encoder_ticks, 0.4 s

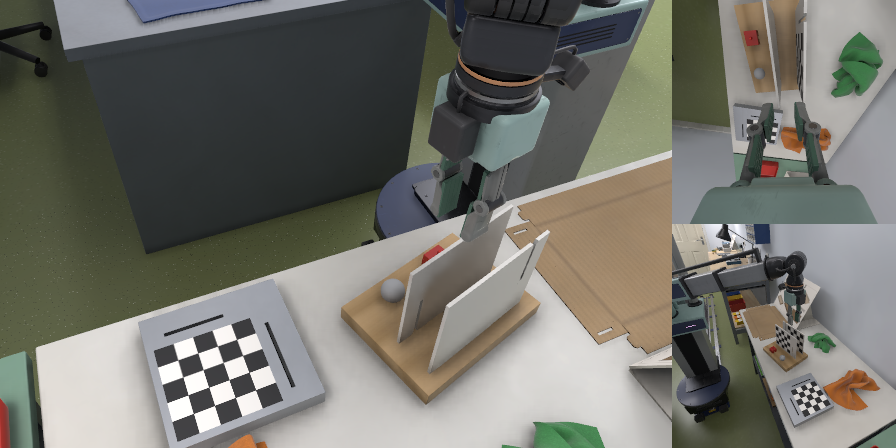R joints -52 104 148 184 0 -104 39, 530 602 231, 0 0 -100, -21 98 0, 27. Torso joints 583. Camera 799 894 615, -30 -61 -73, -91 41 3
1462,3226,148,184,2045,869,2494,27,583

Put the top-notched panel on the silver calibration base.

1415,3197,137,173,2050,897,2508,27,583
